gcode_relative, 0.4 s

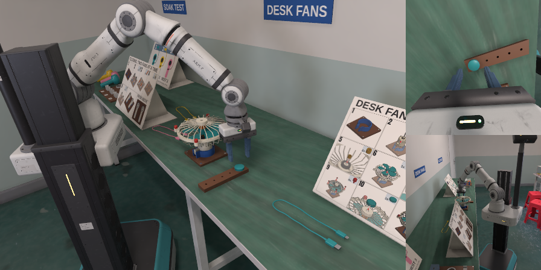R -188 -577 68, 0 0 -100, -26 97 0, 50. Base. Camera -1034 -479 603, 89 2 -46, -4 -99 -11

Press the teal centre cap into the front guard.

G91 G1 X1.6 Y1.8 Z-16.5 A0.0 B0.0 C0.0 S47.9
